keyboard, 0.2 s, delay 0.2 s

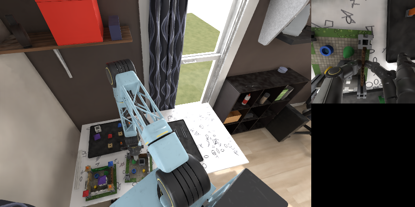R -150 1105 494, 2 100 5, -7 -5 100, 2, tips 0 -14 175, 30 105 172, 0 11 177, -30 95 176. Base. Camera 1167, 0 72 69, 100 0 0

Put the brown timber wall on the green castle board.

> a1 f1 s1 x2
